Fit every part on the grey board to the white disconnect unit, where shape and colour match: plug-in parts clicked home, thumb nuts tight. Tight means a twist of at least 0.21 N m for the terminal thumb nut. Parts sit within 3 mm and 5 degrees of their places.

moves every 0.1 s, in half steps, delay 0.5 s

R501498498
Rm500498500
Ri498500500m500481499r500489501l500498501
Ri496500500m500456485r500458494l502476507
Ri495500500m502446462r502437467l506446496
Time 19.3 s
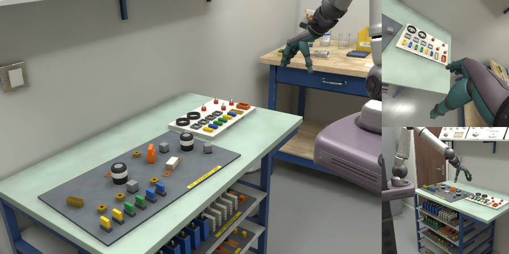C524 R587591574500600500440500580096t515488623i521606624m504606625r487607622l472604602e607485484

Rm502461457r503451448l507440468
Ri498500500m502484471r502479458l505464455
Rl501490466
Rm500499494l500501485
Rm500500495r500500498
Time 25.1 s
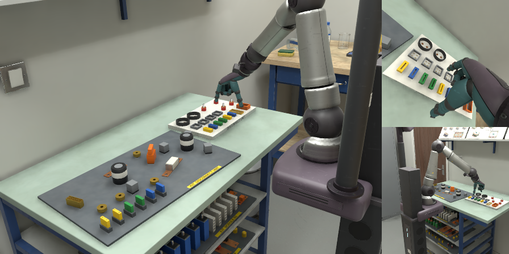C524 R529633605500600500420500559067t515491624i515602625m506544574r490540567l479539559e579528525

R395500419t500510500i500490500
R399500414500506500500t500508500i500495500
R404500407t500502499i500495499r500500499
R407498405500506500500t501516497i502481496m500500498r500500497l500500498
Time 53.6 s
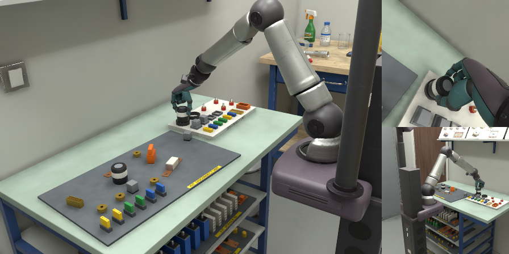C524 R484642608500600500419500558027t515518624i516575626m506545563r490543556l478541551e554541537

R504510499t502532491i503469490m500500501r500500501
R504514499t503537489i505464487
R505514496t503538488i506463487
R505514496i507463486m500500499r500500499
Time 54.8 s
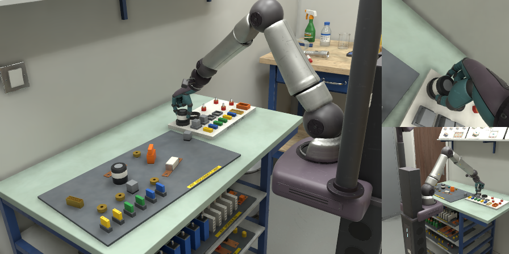C524 R485646607499600501419499558026t516519624i514574625m506545563r490543556l478541551e554541539

R501506502t500499500i500499500
R500504503t500498500i500502500
Rt500496500i500504500
Rt500493500i501507500m500499503r500499502l500499501
Ri501505500m500499506r500497503l501497503
Rt499497500i501502500m500500506r500498506l501499505
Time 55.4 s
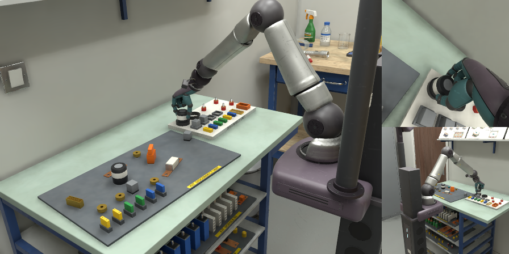C524 R485646607499600501419499558025t516520624i514576625m506545563r490543556l478541551e554542539

R503494498m500500506r500499504l500499504
R502478499t499501500m500500506
R502458496t500501500r500500502l500500502
R499440488
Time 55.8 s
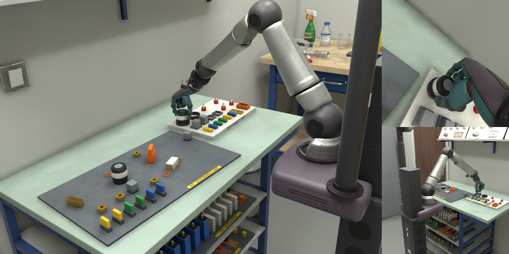C524 R484647608500600500419500558033t516514624i514580625m506544563r490542556l478541551e553542539

R492434470t500506500i500495500r500500504l501500503
R484450437500502500500t500510500
R473472399t500504500i500495500
R466490377500502500500t500503500i500495500
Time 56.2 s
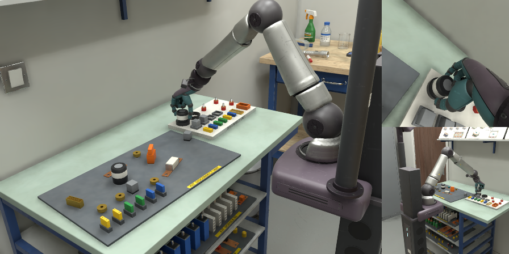C524 R485646608500600500419500558037t515511624i515582625m506543572r490540562l478539556e553542539

R464496371500502500500t500503500i500495500
R464498371i500496500
R466500370500502500500t501516497i502485497m500500498r500500498l500501498
R466500370t500505499i501495499m499500500r499500500l500501500e490498405
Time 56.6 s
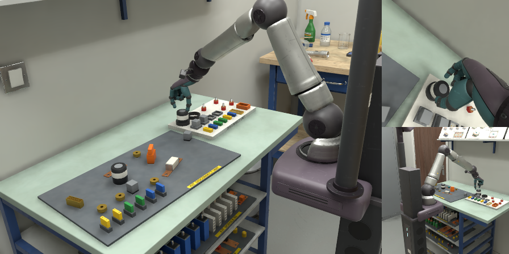C524 R483635603500600500419500558030t515517624i515579625m506544574r490540565l479539559e555538531

R465500368500502500500t500497501i500503501m500500501r500500501l500500501e490504402
R463498370500502500500i499508502
R463498370t500495501
R464498371500502500500
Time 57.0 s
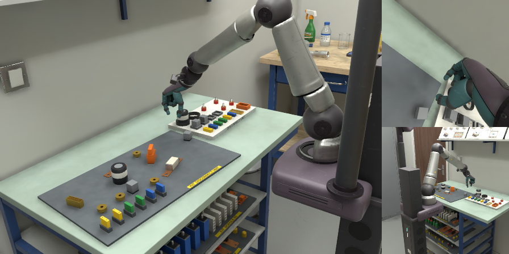C524 R477634581500600500420500559023t515521624i515573625m507544574r490540566l479539559e555534516

R466498370
R466500370500502500500
R466500370
R464500371500502500500
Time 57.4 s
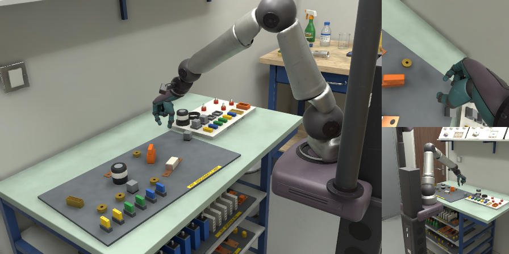C524 R470634557500600500420500561019t515523624i516571625m506544574r490540566l479539560e554534499

R464498371
R464502371500502500500
R467506374
R471518386500502500500
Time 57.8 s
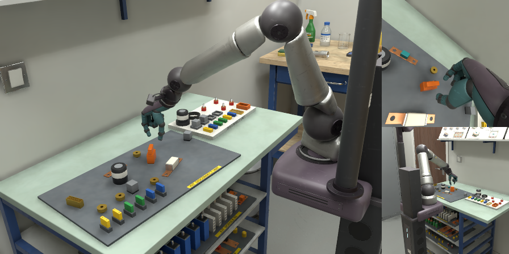C524 R463634534500600500421500561022t515521625i515572626m507544574r490540566l479539560e554537483

R476530403e490548437
R483542432e485546451
R491546459497502500500
R497532482
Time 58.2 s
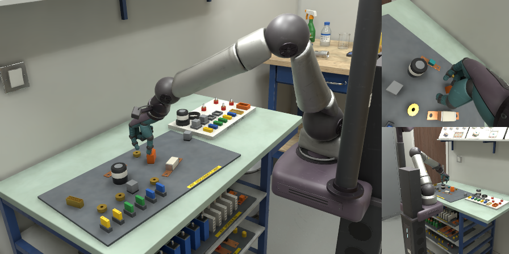C524 R456634511500600500422500562022t515521625i515572626m507544574r490540566l479539560e554543468

R501514494
hold
hold
hold
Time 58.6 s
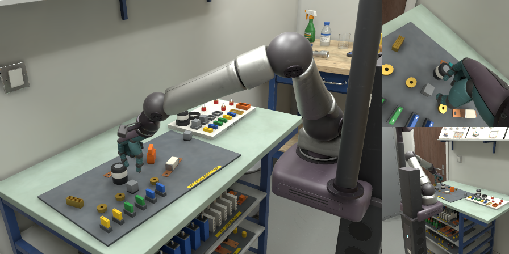C524 R451639493500600501422499563022t515521625i515572626m507544574r490540566l479539560e553551457

R503510500
R502520499
R502528499501502502500
R503528500
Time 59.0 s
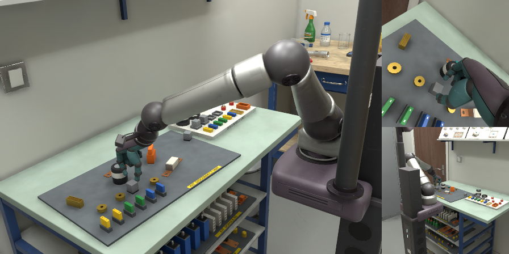C524 R451644490500600500423500564022t515521625i515572626m507544574r490540566l479539560e552554455

R503528500
R503528500500500500500
R501518502
hold
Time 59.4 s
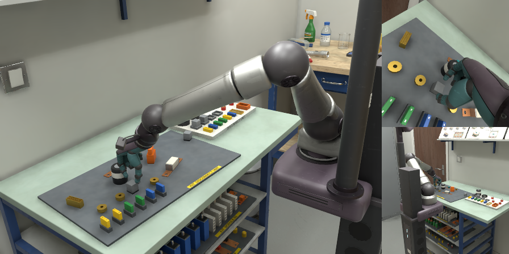C524 R451646490500600500423500564022t515521625i515572626m507544574r490540566l479539560e551555455

hold
hold
Rt500507500i500494500
hold
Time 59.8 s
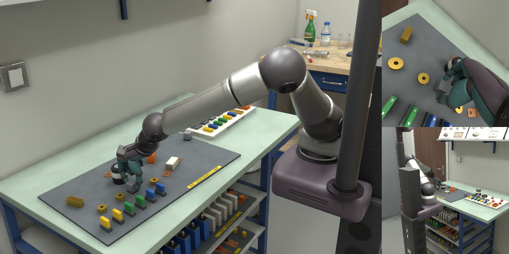C524 R450651490500600500423500564022t515521625i515572626m507544574r490540566l479539560e549557453

Rt500506500i500494500
Rt500505500i500494500
Rt500501499i500498499
Rt500506498i500493498m500500499r500500499l500500499
Rt501512496i502488496m500500497r500500497l500500497
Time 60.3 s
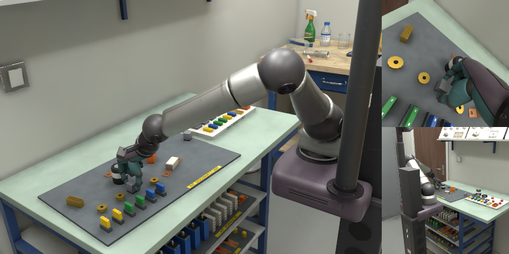C524 R450652490500600500423500564017t515525625i515569626m507544574r490540566l479539560e549558453

Rt501515496i502486496l501500497
Rm500500497r500500497l501501497
Rm500500497r500500497l501501497
Rm500500497r500500497
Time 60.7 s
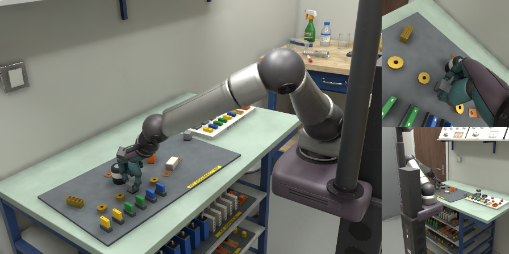C524 R450652490500600500423500564012t515528625i515566626m507544574r490540566l479539560e549558453

Rm500500497r500500497l500500498
hold
Rm500500497r500501497l500500498
R503488500
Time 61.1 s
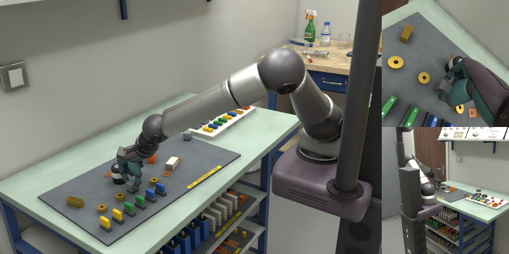C524 R450652490500600500423500564010t515529624i515565625m507544571r490540563l479540556e549558453

R504470502m500500497l500501498
R506446511r499501498
R512430526
R521424550500498500500m500501498r499501499l500501499
R533428576
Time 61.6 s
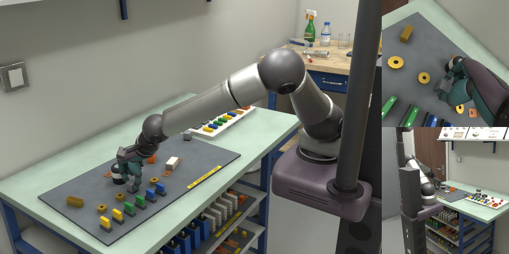C524 R450652490500600500423500564010t515529624i515565625m507544567r490540559l479540553e549558453

R541442600
R546460613500498500500
R550478618
R552490621500498500500
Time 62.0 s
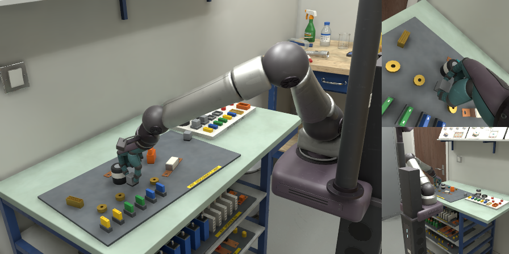C524 R451644492500600500423500564010t515529624i515565625m507544564r490542556l478541551e551554455

R554496620500498500500
R557498620
R558498619500498500500
R558498619
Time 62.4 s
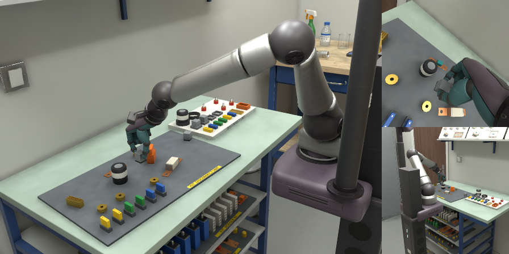C524 R457634507500600500423500563011t515529624i515565625m507545562r490542556l478542551e556544466

R558498619500498500500
R558498619
R561498619
R563498618501498502500
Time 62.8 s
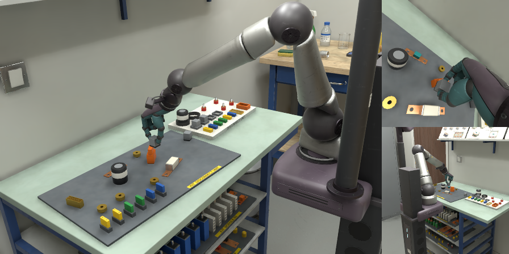C524 R466633529500600500422500562011t515529624i515565625m507545562r490542556l478542551e558536480

R563498615
R564498617500498500500e518494572
R564498617500498500500e514498567
R566498616
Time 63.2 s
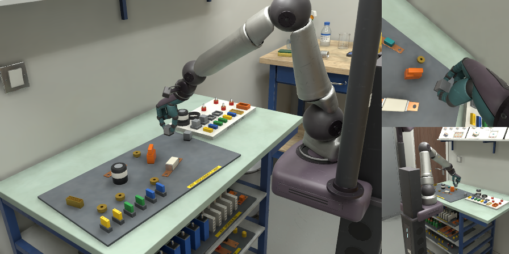C524 R476633550500600500421500561011t515529624i515565625m507545562r490542556l478542551e561532495

R568498615
R569498616501498502500
R569500613
R569504613
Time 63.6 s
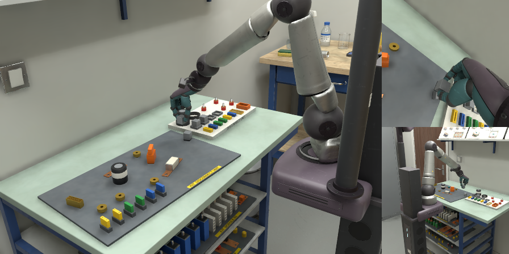C524 R487633571500600500420500561011t515529624i515565625m507545562r490542556l478542551e565530509

R565514604500498500500
R557528590
R544540567500498500500e495524562
R531546544e493522550
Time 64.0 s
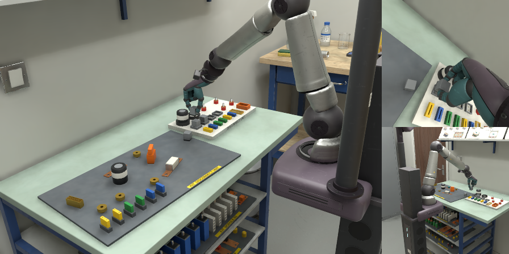C524 R498633592500600500420500560011t515529624i515565625m507545562r490542556l478542551e567530521

R518540524
hold
hold
hold
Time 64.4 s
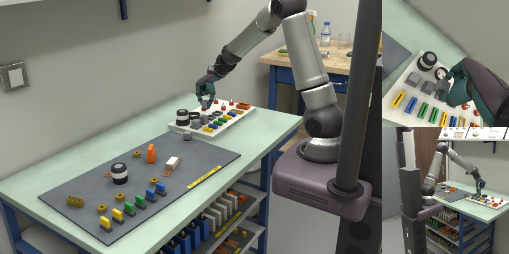C524 R509635611500600500419500559011t515529624i515565625m507545562r490542556l478542551e568533533

hold
hold
hold
R500500497
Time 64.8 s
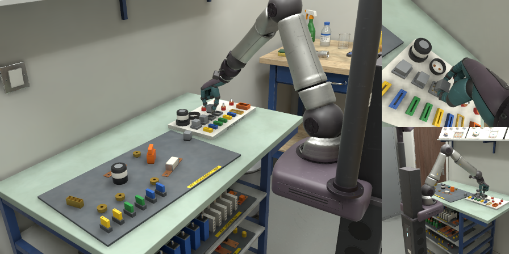C524 R513642617500600500419500558011t515529624i515565625m507545562r490542556l478542551e567536540

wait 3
R502512499
R500522500
R501524502
R501516504
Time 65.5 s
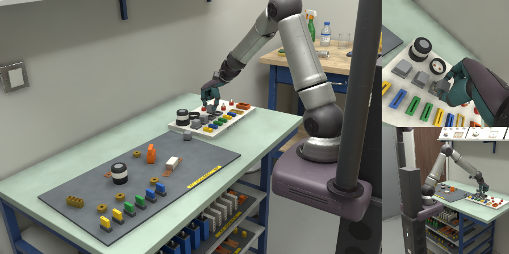C524 R513643617500600500419500558011t515529624i515565625m507545562r490542556l478542551e567536540

R501510504
R501510504
R501508502
R502506499
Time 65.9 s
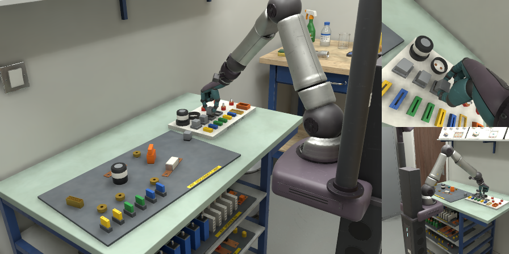C524 R513645617500600500419500558011t515529624i515565625m507545562r490542556l478542551e567537542

hold
R500504497
hold
hold
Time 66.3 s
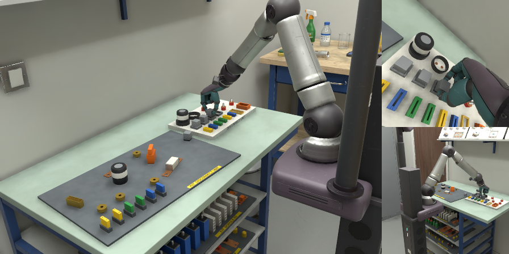C524 R513648618500600500419500558011t515529624i515565625m507545562r490542556l478542551e567538544

hold
R503508498t502522493i504478492m500500501r500501500l500500501
R505512496t503531487i506469486
R506516495t503532487
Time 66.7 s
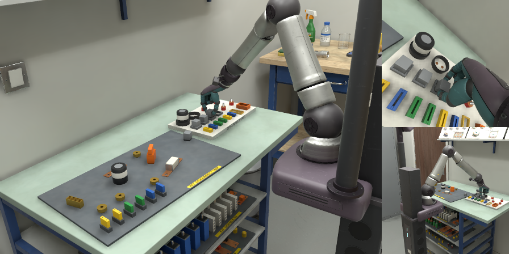C524 R513648617500600500419500558011t515529624i515565625m507545562r490542556l478542551e567538544

R508520497l501500500
R508522497i506468486
R508524497
R506522495
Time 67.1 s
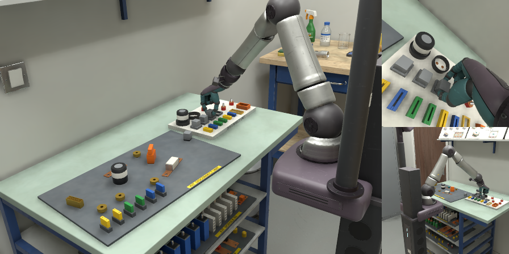C524 R513648617500600500419500558010t515529624i516564625m507545563r490542556l478542551e567538544

hold
R506516495
hold
hold
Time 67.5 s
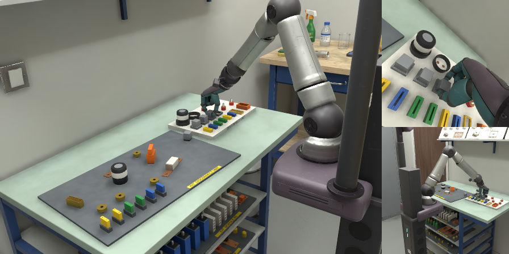C524 R513650617500600501419499558009t514531624i515565625m507545563r490543556l478542551e567539545

R503510498t502516495i503483494
R500504500t500499500i500499500
R500502500t500498500i500502500
Rt500496500i500504500
Rt500497500i500504500
Rt500497500
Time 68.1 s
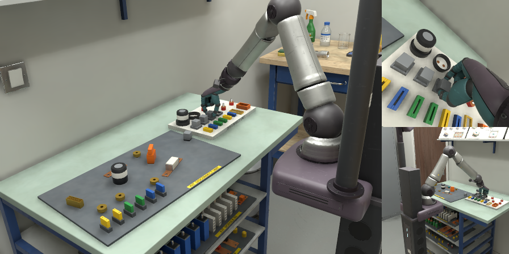C524 R513650617499600501419499558009t514531623i515565625m507545563r490543556l478542551e568539546

Rt500497500m500499503r500499502l500499502
R502494499m500499507r501497504
R502480499t501498501m500498507r500498506l501498505
R499462496m499500506r500499503l500499504
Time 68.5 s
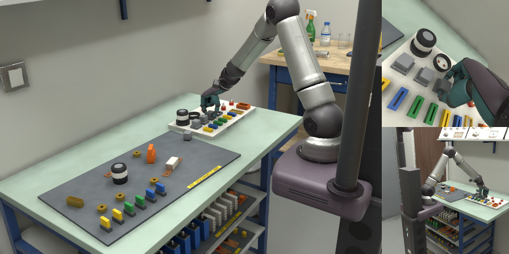C524 R513651617500600500419500558015t514527624i515568625m507545563r490543556l478542551e567539546

R490448480500496500500m499500504r500500502l500500503
R478446461500490500500t500498500i500502500r500500502l500500502
R462456434500486500500m500500502
R451468414500484500500t500499500r500500502l500500501
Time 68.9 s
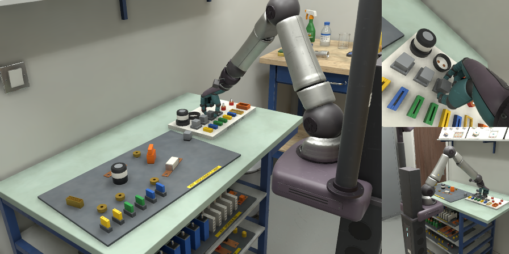C524 R513650617500600500419500558018t514524624i515570625m507544568r490540559l478541553e567539546

R445482399500482500500r500500502l500500501
R444490394500482500500r500500502
R446498393500482500500
R447502395498482501500l501499501
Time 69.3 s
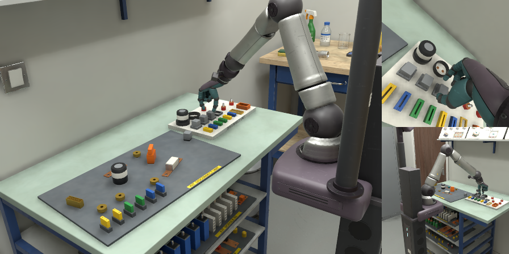C524 R510642613500600500417500556021t515522624i515572625m506543573r490540563l478540558e567536540

R454508404498482501500
R461514416498484501500
R471522436500488500500
R479526453500490500500e484504499
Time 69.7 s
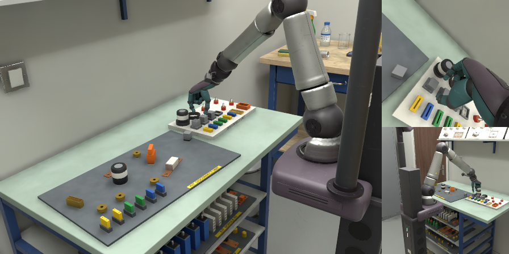C524 R501639596500600501411500546022t515521624i515573625m506543574r490540565l478540559e568532531

R491520474e487504503
hold
hold
R503500500
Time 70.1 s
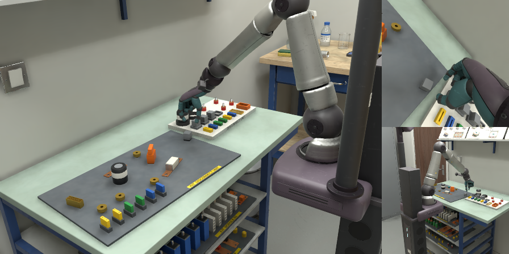C524 R492640579500600500407500537022t515521624i515573625m506543574r490540566l479539560e568531527

hold
R503502500
R503510500
R503520500
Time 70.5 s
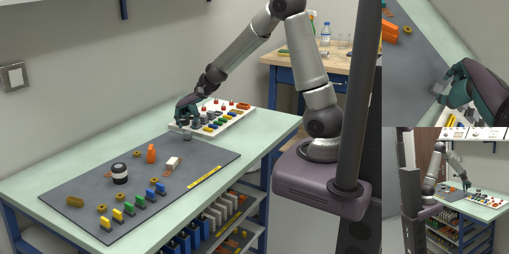C524 R490644575500600500406500534022t515521624i515573625m506543574r490540566l479539560e566532527

R502528499
R502530499
R502528499
R503526500
R503518500
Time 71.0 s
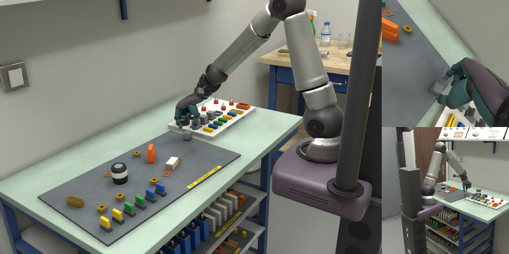C524 R490645575500600500406500534022t515521624i515573625m506543574r490540566l479539560e566532527

hold
hold
R502498499t501506500i500495500
hold
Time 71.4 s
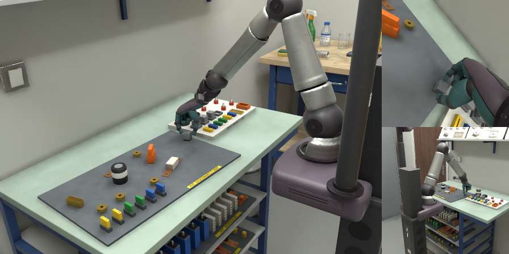C524 R490650575500600500406500534022t515521625i515573625m506543574r490540566l479539560e565534532

Rt500505500i500495500
Rt500504500i500495500
Rt500504500i500495500
Rt500500499i500499500
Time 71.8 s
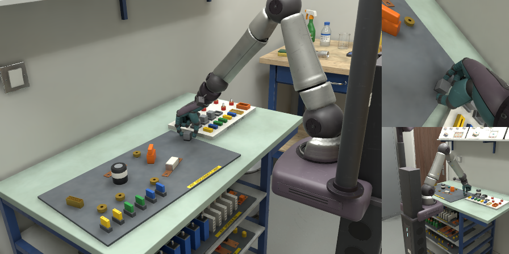C524 R490652575500600500406500534021t515522625i515572625m506543574r490540566l479539560e565534535

Rt500505498i500494498m500500499l500500499
Rt500511497i501489497m500500497r500500497l500500498
Rt501515496i502486496l501500497
Ri502487496m500500497r500500497
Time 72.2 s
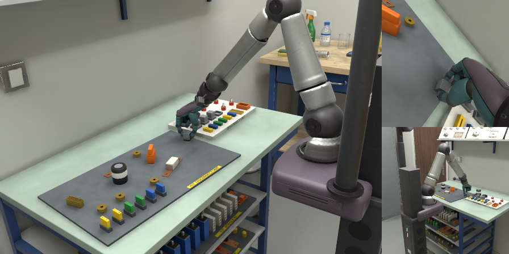C524 R490652575500600500406500534012t515528625i515567626m506543574r490540566l479539560e565534535

Ri502487496m500500497r500500497l501501497
Rm500500497r500500497
Rm500500497r500500497l500500498
Rm500500497r500500497l500500498
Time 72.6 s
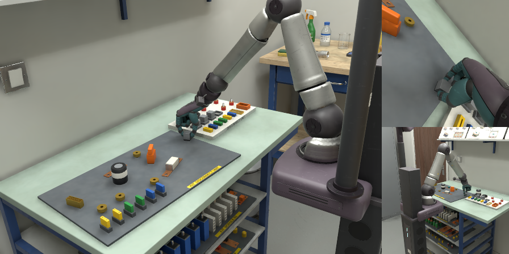C524 R490652575500600500406500534011t515529624i515565625m506543572r490540564l479539558e565534535

hold
Rm500500497r500501498l500501498
hold
hold
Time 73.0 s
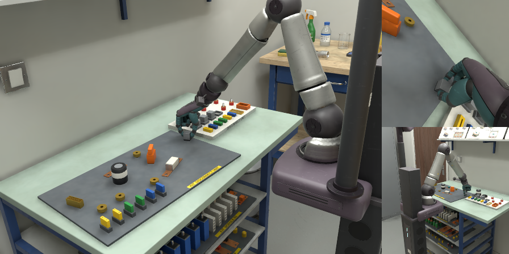C524 R490652575500600500406500534010t515529624i515565625m506543568r490540561l479540555e565534535

Rm500501499r499501499l500501499
hold
hold
R504478502500502500500m500501499r500502499
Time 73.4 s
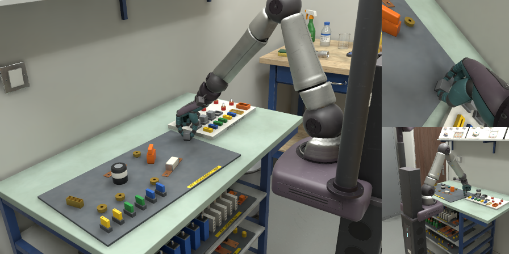C524 R490652575500600500406500534010t515529624i515565625m506543565r490540558l479540552e565534535

R506458505
R512436519500506500500
R521428534500508500500
R536428560500512500500
R552438584500512500500
R562458601500514500500
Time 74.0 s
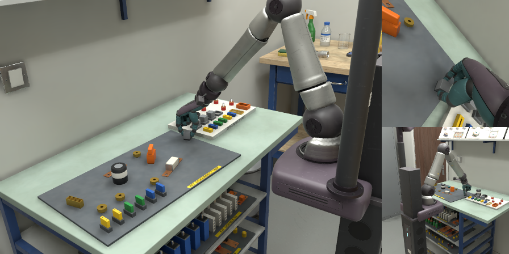C524 R490650575500600500406500534011t515529624i515565625m506545563r490542556l478542551e565534534

R567476610500514500500
R568490615500516500500
R569498613500514500500
R568502612500514500500e491520547
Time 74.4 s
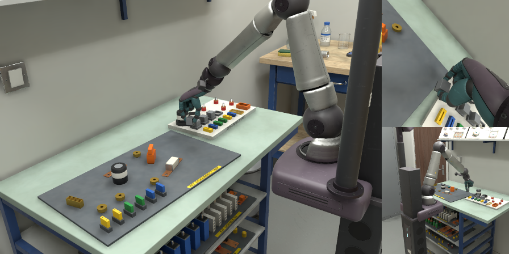C524 R494638582500600500408500539011t515529624i515565625m506545562r490543556l478542551e568531526

R568506609500514500500
R561516599500514500500
R553528585502512499500
R538540559500510500500
